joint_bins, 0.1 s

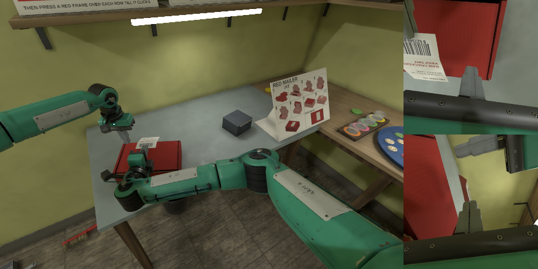R joints 67 -5 -100 84 -15 -93 10, 644 166 159, 99 -2 -13, 13 1 99, 0. L joints 87 38 -94 76 -88 78 31, 712 250 149, 4 -10 -99, 13 99 -9, 0. Torso joints 658. Base. Head -5 41. Camera 140 -4 657, 75 -7 -66, -9 -100 0

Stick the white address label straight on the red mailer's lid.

128 128 128 128 128 128 128 0 129 124 126 125 127 132 135 0 128 128 128 128 128 128
